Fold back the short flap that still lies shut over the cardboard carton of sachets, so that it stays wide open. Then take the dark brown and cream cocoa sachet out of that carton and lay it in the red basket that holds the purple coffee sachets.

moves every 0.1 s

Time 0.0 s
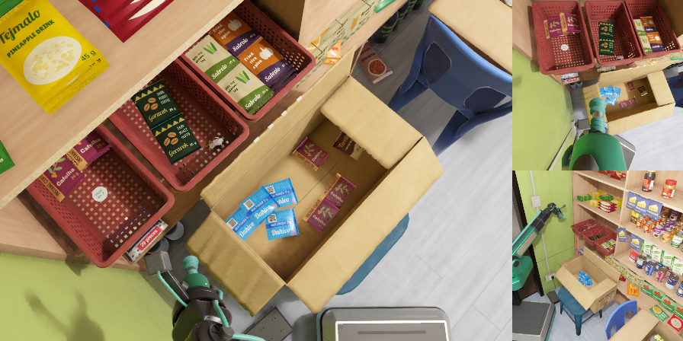C575 R468662257476576560571471565040e501635219

hold
R502503502499502503500
R506508506496506507500
R511514511493512513500
R516521516490518519500
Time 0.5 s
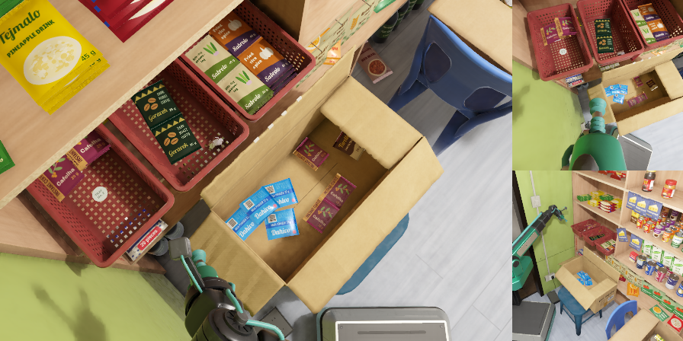C575 R471667261472576558581487556040e504638222

R520526519489521523500
R522528521488523524500
R522529522487525524500
R522530523487526524500
R522530523488526523500
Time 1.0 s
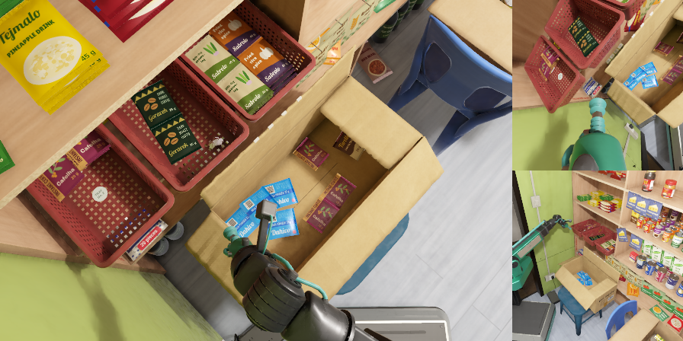C575 R483683272464575556593535513040e519652231

R523531522489527522500
R523531523489528521500
R524531523489528521500
R524531524490529521500
R524531524491529519500
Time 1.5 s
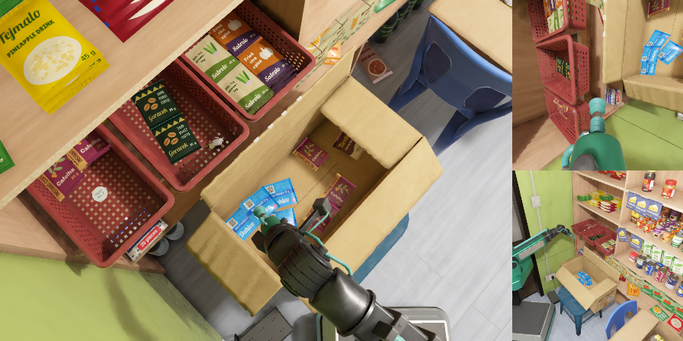C575 R496700285465571561564566460040e531668239

R524533524491530519500
R525533525491531520500
R524532524492531520500
R525533524493531519500
R525534525494532519500
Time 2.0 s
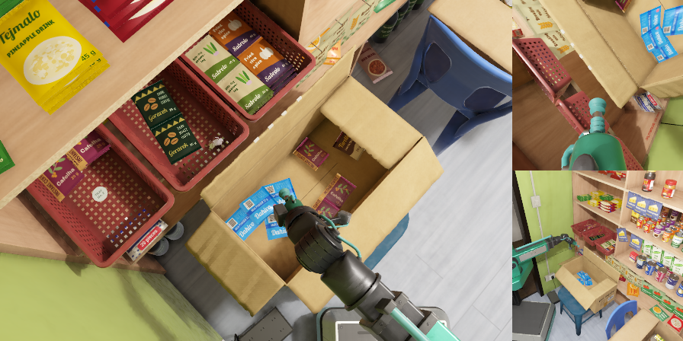C575 R508716297475569567512571431040e538683246

R524533525495531519500
R524533525495531519500
R525533525496532519500
R525532524497532519500
R525533525498532520500
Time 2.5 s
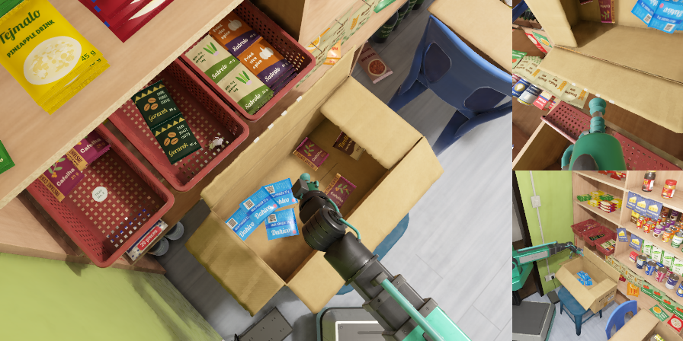C575 R523736311493568573442557442040e542699256

R524533525499531520500
R524533524500531520500
R525534525501532521500
R525533525501531521500
R525533525502531521500
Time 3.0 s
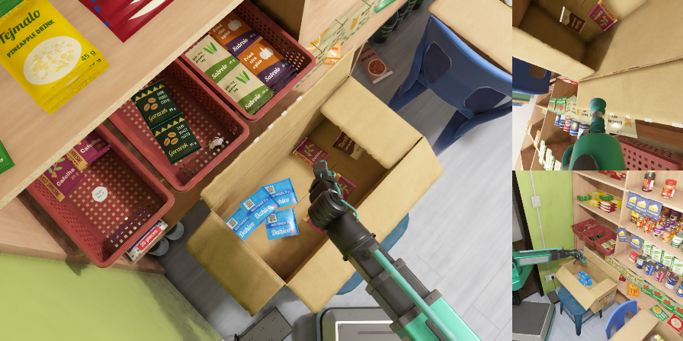C575 R536754324509567573404527488040e545714268

R525533525503531520500
R525534525504531520500
R525533525505531520500
R523532524506530520500
R522530523507529519500
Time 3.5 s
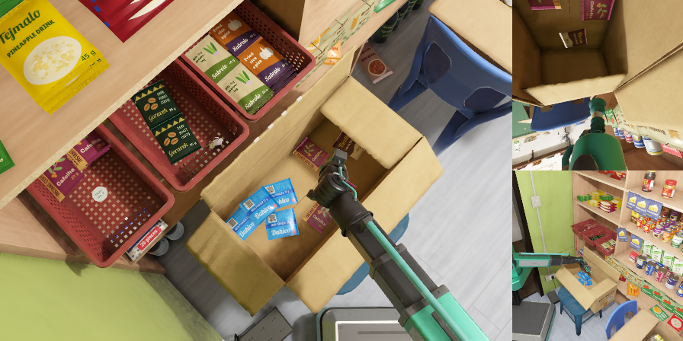C575 R548770336524567570408493538040e549730282

R519526518506524515500
R514518513504517511500
R508510507502510506500
R503504503
hold
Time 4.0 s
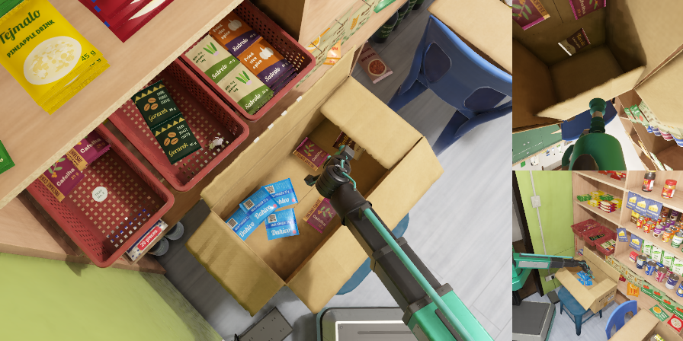C575 R555779342532567567424475560040e551738289

hold
R500501501
R502508503501500500500
R505517505502500500500
R507526508502500500500
R508532510503500499500
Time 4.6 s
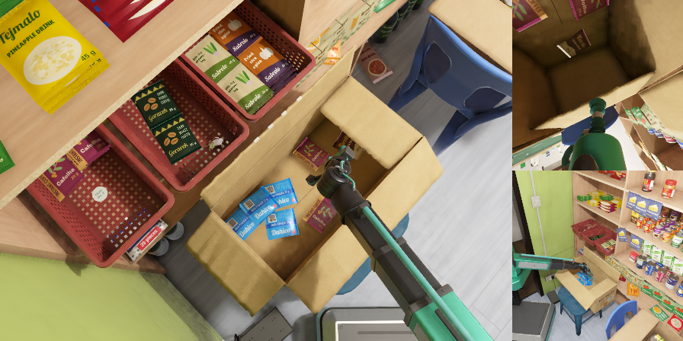C575 R557787345532565569424473560040e552744291

R509532511503500499500
R510529512503499499500
R513522514
R515515516501500500500
R516507516
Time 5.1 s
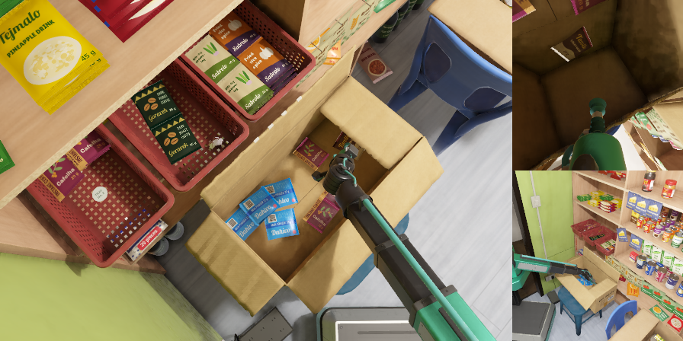C575 R564799353532562572424472558040e557758297

R515499516
R511488512
R507479506
R504474502
R502471501
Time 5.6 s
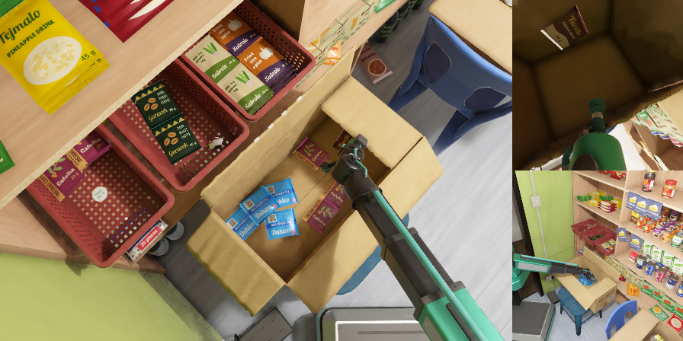C575 R568792357532562572424472558040e561752301

R502471502
R502469503
R504467504
R506465507499500500500
R510464511498500500500
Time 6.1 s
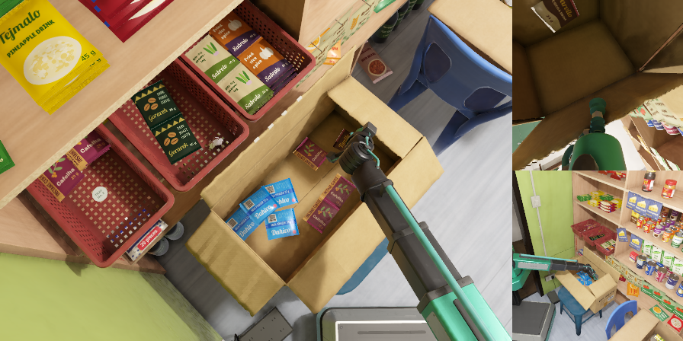C575 R571773359532563571424473559040e563736302

R514466515498500501500
R520468520498500501500
R524471524498500501500
R527477528497500501500
R529483530497500501500
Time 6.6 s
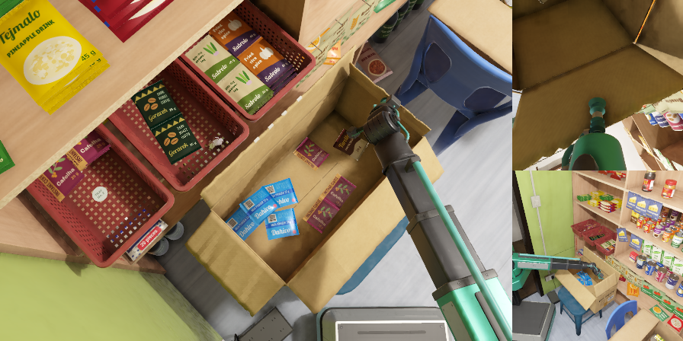C575 R583758371531567568424474560040e573721313

R530489532497500501500
R531496533497500501500
R531504533497500502500
R531512532497500502500
R529520530497500502500
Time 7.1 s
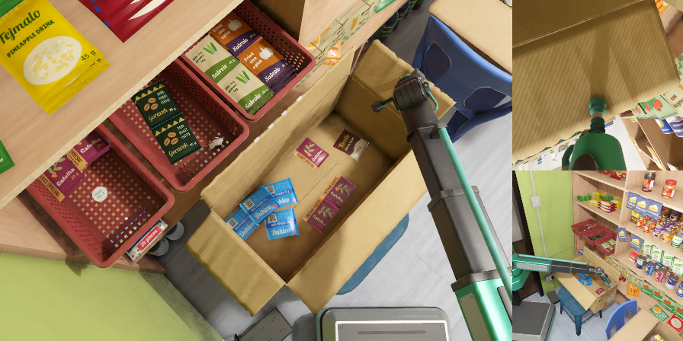C575 R600759389528572564425475561040e588719332

R525526526496500501500
R521531522496500501500
R517534518496500502500
R513531513
R507521508498500501500
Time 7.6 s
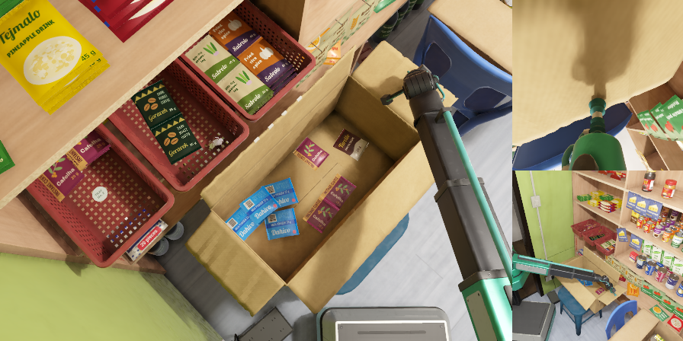C575 R609774398526576559426477563040e598731345

R503511503
hold
hold
hold
R494494495498500500500
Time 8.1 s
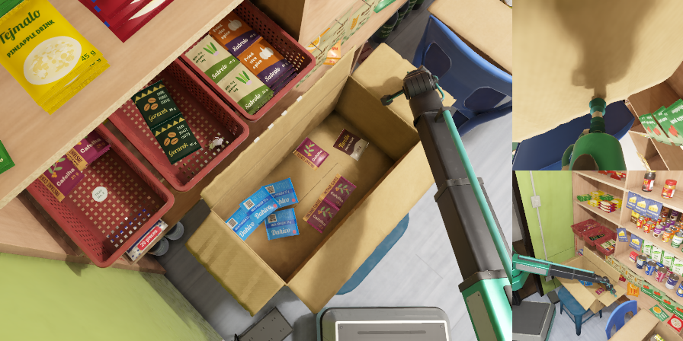C575 R610777399526577558426478563040e599734346

R486488489495501501500
R476481481492501501500
R469479475489501502500
R461481469487501503500
R457489467486501503500
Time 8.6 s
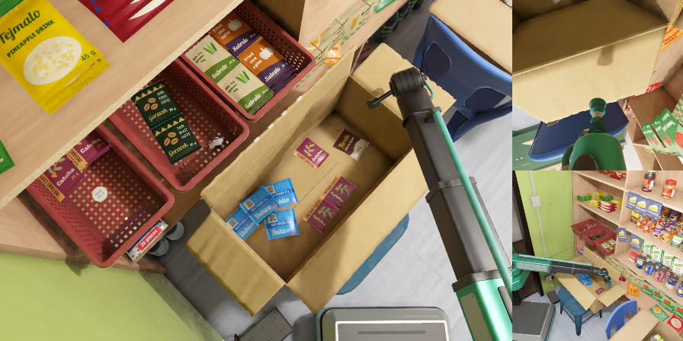C575 R594768386524587543427487568040e588722342

R457501468485501502500
R458514469484501503500
R464528475485501503500
R471540479485501503500
R481549487487501503500
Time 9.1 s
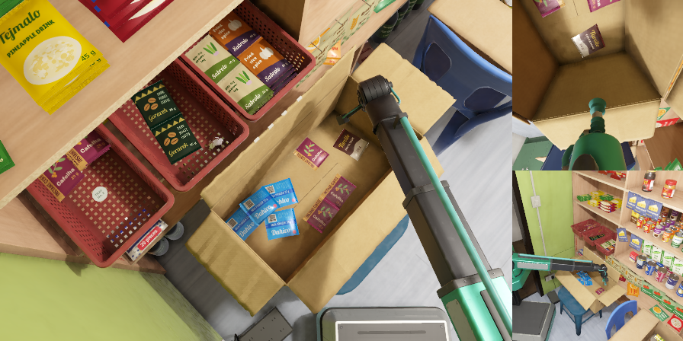C575 R574781373520597517429502570040e571727340

R491553494489501502500
R496556498491501502500
R500556500492501502500
R502555501492501501500
R501554501493500501500
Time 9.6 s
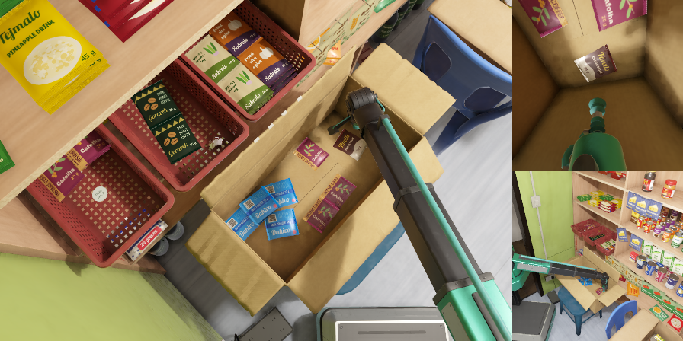C575 R573811372517599501430511571040e570752348

R501549501496500501500
R501546501
R501536500
R500523500
R500511500
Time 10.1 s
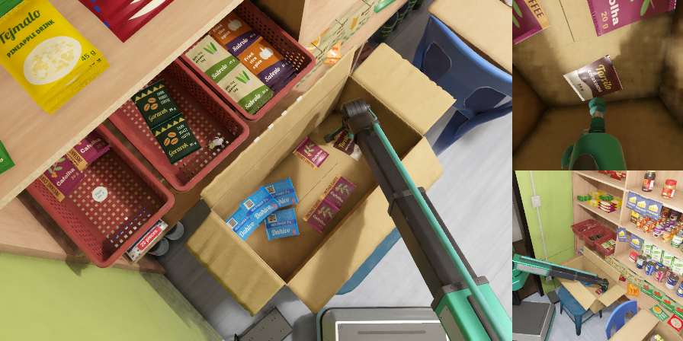C575 R573830372516599499430512570040e571771351

hold
R500500500
hold
R500501500499500500460
R500507500
R499514501
R498519501
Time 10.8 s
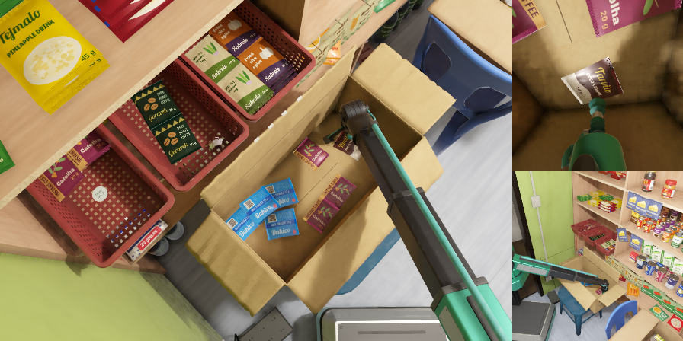C575 R573832372516599498430513570040e571775351

R498522500
R499521500
R499517501499500500500
R500514500
R500512500
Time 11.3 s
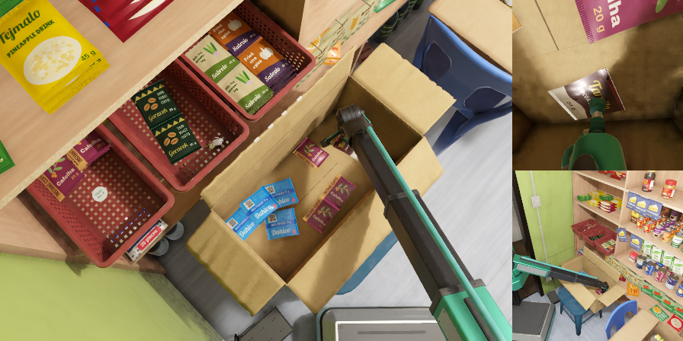C575 R572843373516599497430514570000e570784352

R500507500
hold
hold
R500491498
R499480497
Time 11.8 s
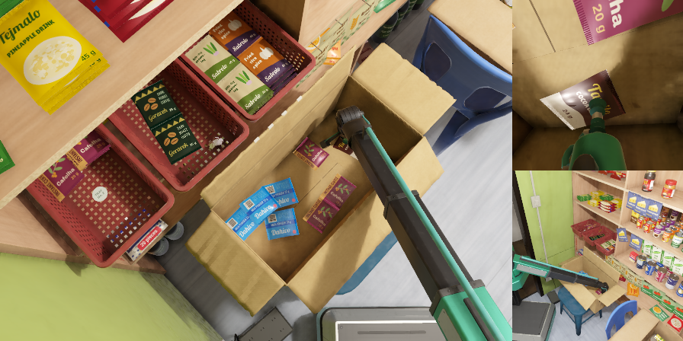C575 R572844372516599497430514570000e570784352

R499469495501500501500
R499463493502500501500
R498457490503499502500
R498453487505499503500
R498450484508500505500
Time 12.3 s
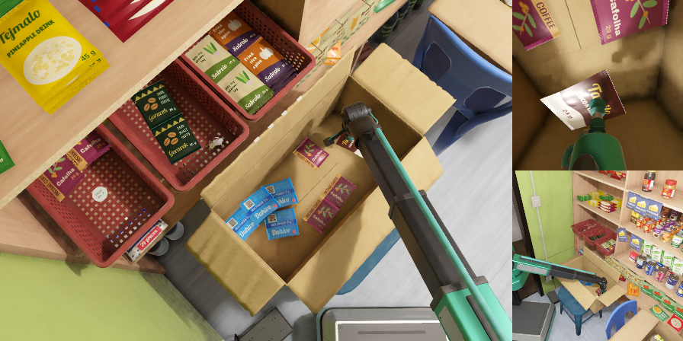C575 R572826369514599501429509570000e571765345

R498447483509500506500
R498447482510499506500
R497447482510499506500
R496446481510499507500
R495448480509499507500
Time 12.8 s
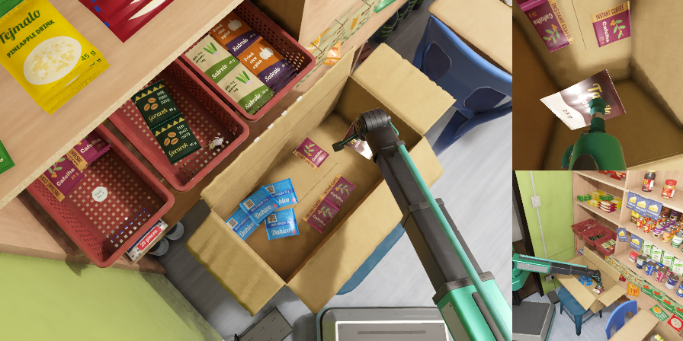C575 R570794358502598520429487569000e575739325

R492450479509500507500
R488450478508500507500
R484452476507500507500
R481454476507500507500
R478456475506500507500
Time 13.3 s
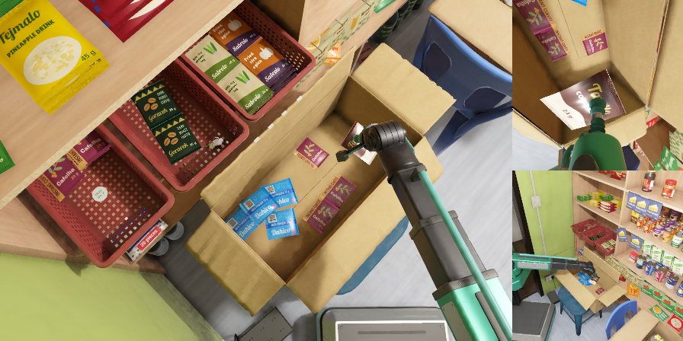C575 R563768346489593534431468565000e574718306

R474458473505500508500
R471461472504500508500
R469463471503500507500
R467466471503500507500
R464467470503500508500
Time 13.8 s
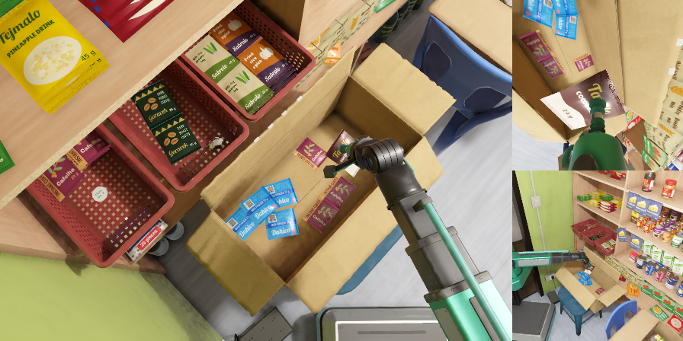C575 R549749333479589540436456563000e567702288

R464468471502500508500
R465467471502500508500
R465468471502500507500
R465468470502500507500
R464468471502500508500
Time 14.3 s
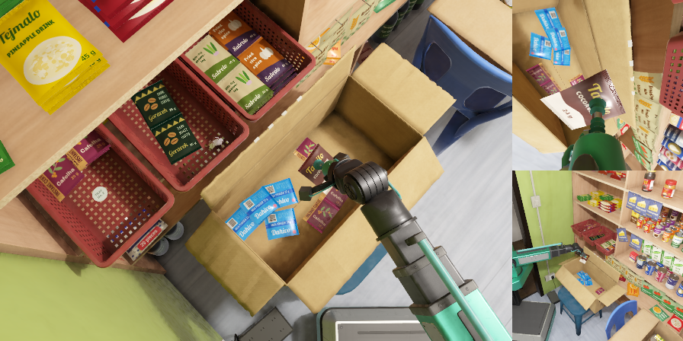C575 R527730316466583545444444561000e556689272

R464468472501500508500
R462469473501500507500
R461471474501500506500
R458472476501500506500
R457473478500500505500
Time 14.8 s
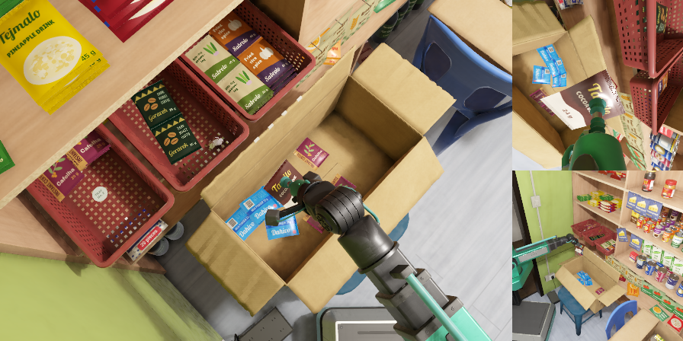C575 R506713301456577547451436560000e543678259

R455475480499500505500
R453476481499500504500
R451478484498500503500
R449480486497500503500
R447481488497500502500
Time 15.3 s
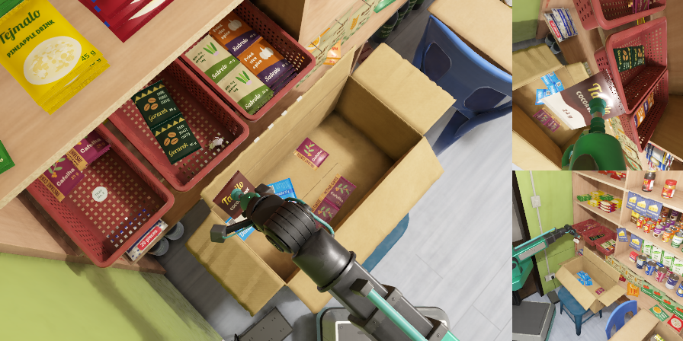C575 R480701292452575545456435562000e522668254

R448483490496500501500
R447486493496500501500
R446488495495500500500
R446490498495500499500
R445491499494500499500
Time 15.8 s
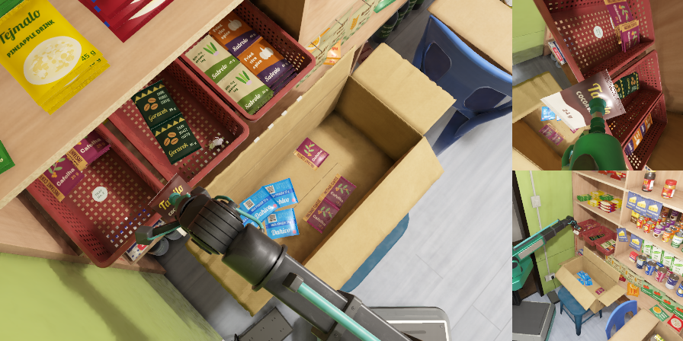C575 R452693289452578539456440567000e495660256

R443493501494499499500
R445497502494499498500
R446505504493500496500
R449515506492500494500
R461530508492500492500
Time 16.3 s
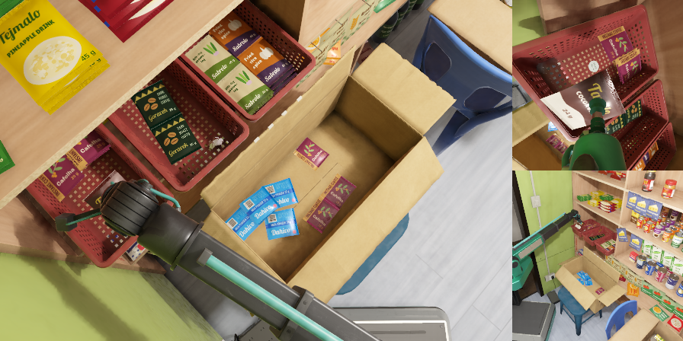C575 R422695291456585528453452574000e464658264

R472541509493500490500
R482544509492500488500
R489539508491500486500
R493532507491500485500
R494526505492500485500
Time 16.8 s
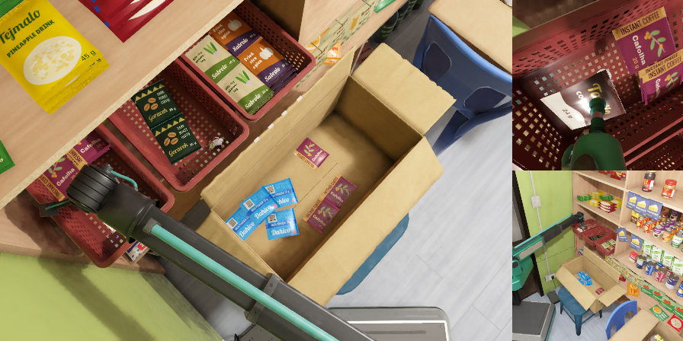C575 R413714295474595515445472579000e444671276

R496518504493500488500
R498511502495500492500
hold
R500502500
R500500500
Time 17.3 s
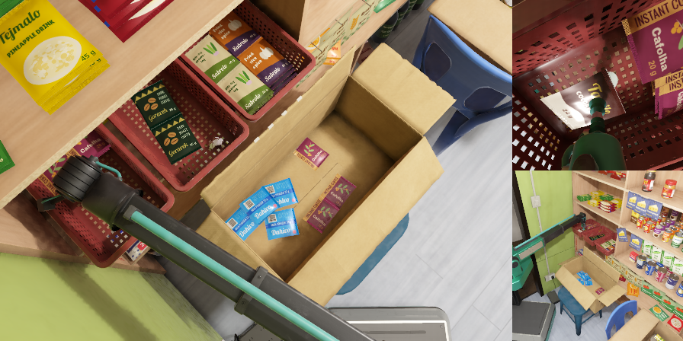C575 R411721297489599507442488581000e437675280

hold
hold
R500502500
R500505500
R500506500
R500506500
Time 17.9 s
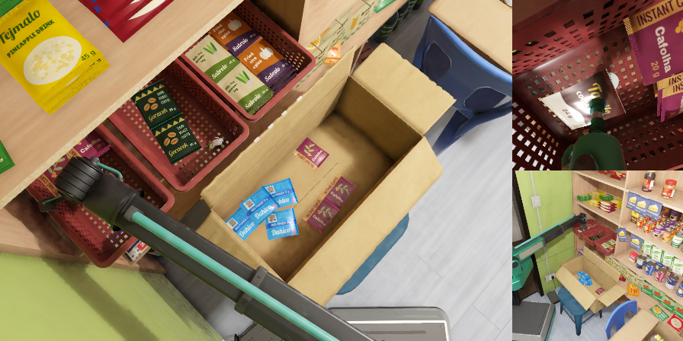C575 R411723297489599507442488581000e437676280

R500505500
R500505500
R500505500
R500505500
R500506500
